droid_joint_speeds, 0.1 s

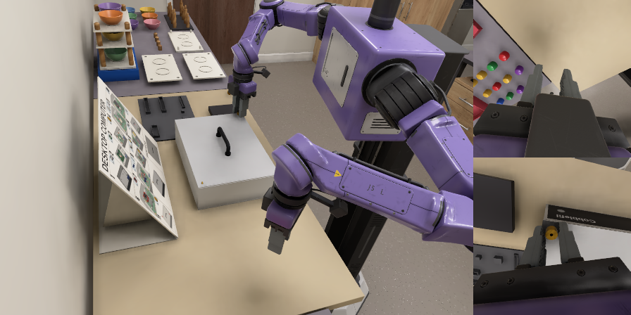R joints 75 64 88 134 -75 -100 68, 354 -188 105, 0 1 -100, -55 84 1, 24. L joints 133 111 49 130 -57 -123 32, 340 421 173, 0 0 -100, -57 -82 0, 30. Torso joints 786. Base. Camera 515 856 740, -12 -77 -62, -99 9 8

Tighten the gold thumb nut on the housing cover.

[-0.09, 0.01, 0.10, 0.00, 0.00, -0.02, -1.92, 0.75, 0.00, 0.00, 0.00, 0.00, 0.00, 0.00, 0.00, 0.68, 0.001, 0.000, 0.000, 0.00]
